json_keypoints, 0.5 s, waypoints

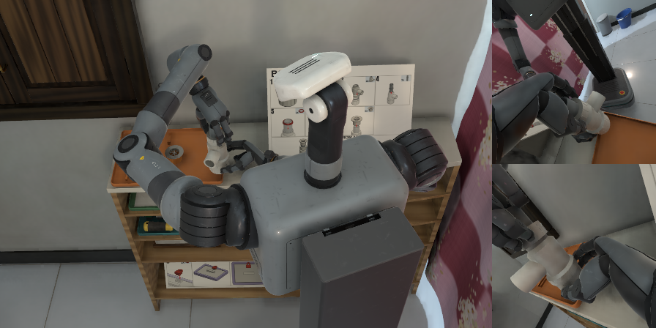R 548 71 60, 19 94 -30, 98 -20 0, 50, tips 16 13 124, 27 80 125, 6 79 125, -14 42 57. L 552 88 174, -2 -3 -100, 91 42 -3, 45, tips 18 -17 124, 26 -78 125, 6 -79 124, -13 -40 59. Base. Camera -551 308 1325, 63 -17 -75, -33 -94 -6
{"right": {"points": [525.6, -41.1, 96.5, 513.7, 78.0, 60.3, 582.8, 64.1, 60.5], "thumb": [16.5, 12.5, 123.7], "index": [26.6, 80.2, 124.5], "middle": [5.6, 78.9, 124.9], "ring": [-13.5, 42.5, 56.8]}, "left": {"points": [554.0, 91.5, 293.9, 581.6, 101.4, 173.0, 522.5, 74.3, 174.8], "thumb": [17.9, -16.8, 123.5], "index": [26.4, -77.8, 124.6], "middle": [5.6, -79.1, 124.4], "ring": [-13.2, -40.1, 59.4]}, "base": [0.0, 0.0, 0.000]}

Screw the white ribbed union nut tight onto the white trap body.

{"right": {"points": [524.9, -39.7, 97.3, 520.0, 77.8, 60.8, 574.7, 67.0, 61.2], "thumb": [20.4, 49.9, 113.8], "index": [27.6, 61.1, 120.8], "middle": [3.6, 60.7, 120.0], "ring": [-13.3, 41.7, 57.3]}, "left": {"points": [553.2, 91.8, 293.5, 588.5, 105.5, 172.7, 515.1, 72.7, 174.3], "thumb": [16.8, -8.0, 123.6], "index": [27.4, -85.6, 124.6], "middle": [5.6, -84.8, 124.4], "ring": [-13.2, -40.0, 65.6]}}
